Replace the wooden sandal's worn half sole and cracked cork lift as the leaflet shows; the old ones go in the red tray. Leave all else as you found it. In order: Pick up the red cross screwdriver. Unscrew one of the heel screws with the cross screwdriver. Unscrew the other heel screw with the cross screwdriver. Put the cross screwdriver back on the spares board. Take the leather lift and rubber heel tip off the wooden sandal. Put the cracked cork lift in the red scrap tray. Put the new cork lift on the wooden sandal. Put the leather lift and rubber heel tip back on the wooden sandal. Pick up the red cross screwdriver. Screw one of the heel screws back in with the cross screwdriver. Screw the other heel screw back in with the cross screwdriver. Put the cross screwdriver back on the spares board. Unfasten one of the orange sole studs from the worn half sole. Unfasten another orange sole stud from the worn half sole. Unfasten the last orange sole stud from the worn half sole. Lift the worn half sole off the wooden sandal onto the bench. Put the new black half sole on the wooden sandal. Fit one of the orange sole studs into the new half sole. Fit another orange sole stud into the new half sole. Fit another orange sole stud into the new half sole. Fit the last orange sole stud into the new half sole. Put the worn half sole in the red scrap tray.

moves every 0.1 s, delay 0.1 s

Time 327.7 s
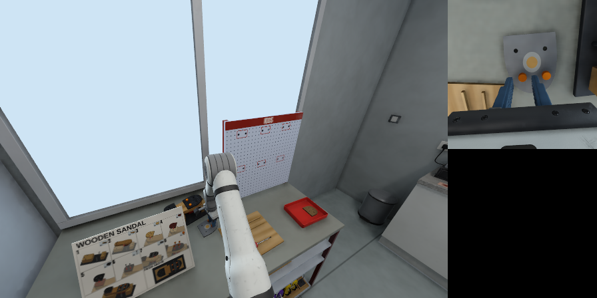C525 R479698408500600500442500582030e494563355

R500512501
hold
R501502499
R500500499500500500470
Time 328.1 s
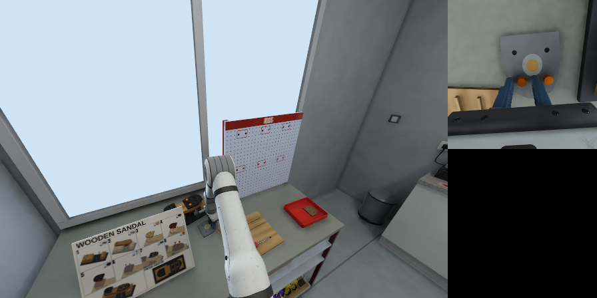C525 R479702408500600500442500582030e493566357

hold
R500500500
hold
hold
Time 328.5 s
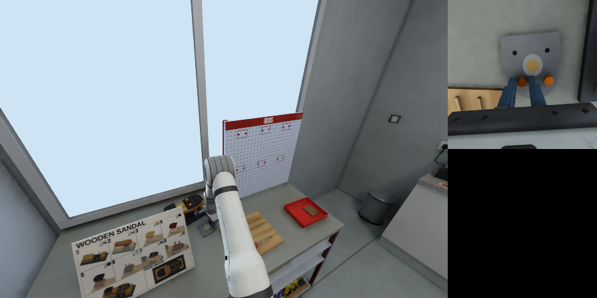C525 R479702408500600500442500582016e493566357

hold
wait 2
R500494500
R499486501
R494472506
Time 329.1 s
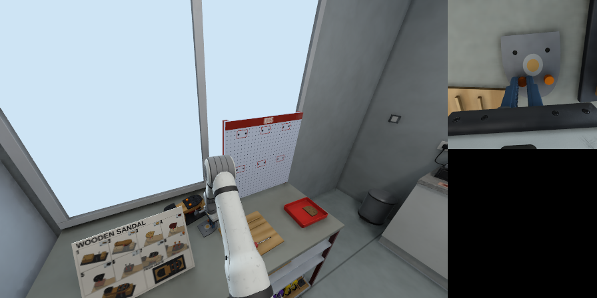C525 R479701408500600500442500582013e493566357

R487462514
R476457526
R467459536
R462462542
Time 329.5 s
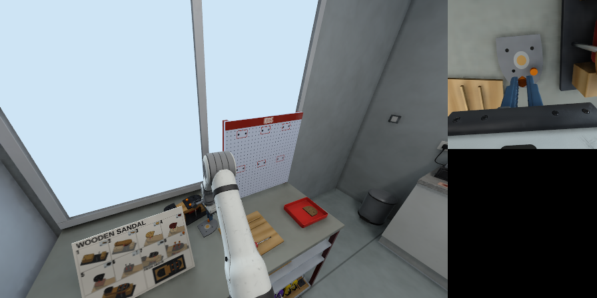C525 R474688414500600500442500582013e492561353

R461466543
R462478541
R466492537
R476505527
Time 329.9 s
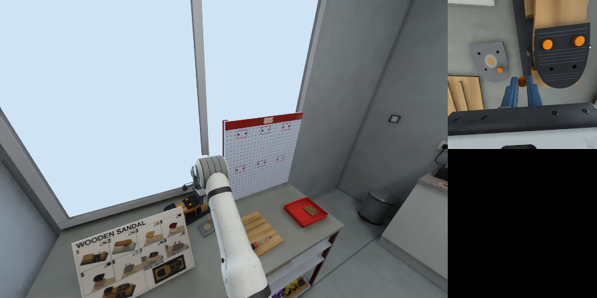C525 R459674430501600500442501582013e486568356

R486509516
R494507506
hold
hold
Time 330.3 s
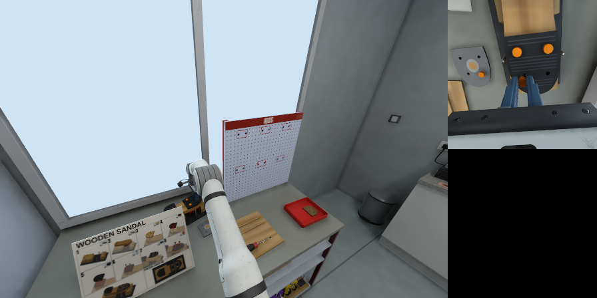C525 R451677438500600500442500582013e482578360

hold
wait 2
R500501500
R500503501
R500505501
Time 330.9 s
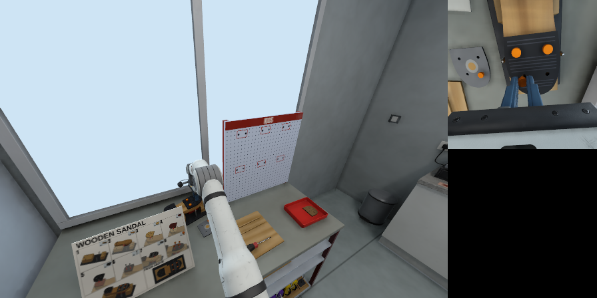C525 R451677438500600500442500582013e482578360

R500506501
R500506501
R499508501
R500501501
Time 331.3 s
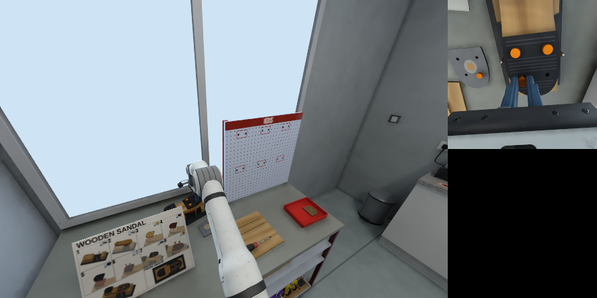C525 R451678439500600500442500582013e482579361

R500499500
hold
R500499499
hold
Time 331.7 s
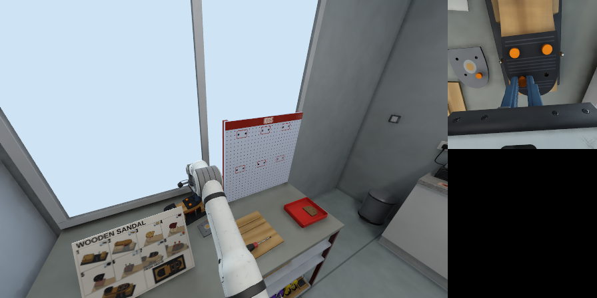C525 R451678439500600500442500582013e482580361

hold
hold
R500501500
R500504500
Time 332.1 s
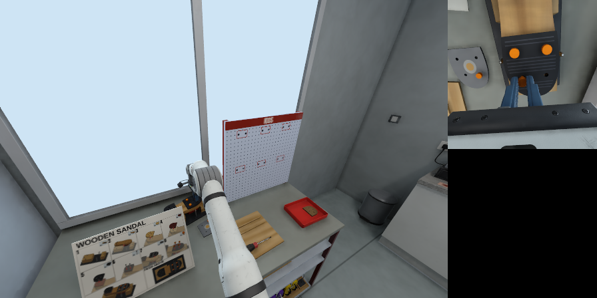C525 R451678439500600500442500582013e482579361

R500506500
R500506500
R500506500
R500506500
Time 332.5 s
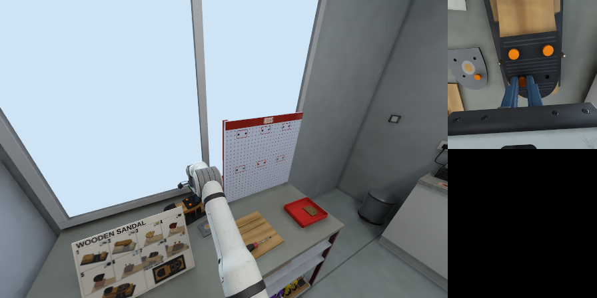C525 R451680439500600500442500582013e482581361

R500506500
R500506500
R500508500
R500501501
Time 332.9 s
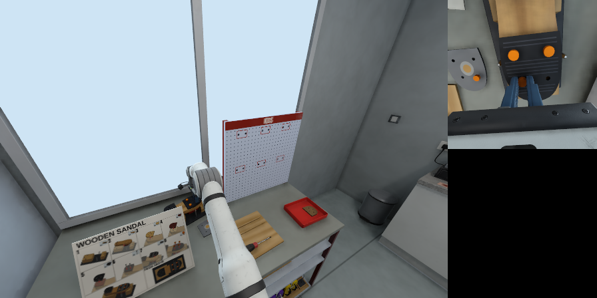C525 R451682439500600500442500582013e482582362

hold
hold
hold
hold
